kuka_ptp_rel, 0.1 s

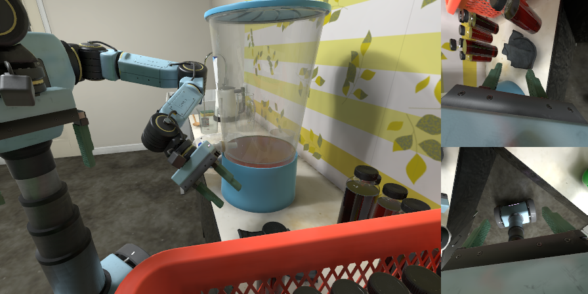R joints 94 27 -84 104 -84 97 -103, 412 -79 1060, 0 0 -100, 0 -100 0, 110. L joints 78 37 -101 105 25 -78 22, 559 187 920, 73 20 -65, -56 -37 -74, 52. Torso joints 304. Camera 792 -176 1224, -52 76 -40, 83 55 -3

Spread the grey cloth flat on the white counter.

L: PTP_REL {A1 0.27, A2 -1.77, A3 0.91, A4 -4.68, A5 4.40, A6 -0.21, A7 -1.77}
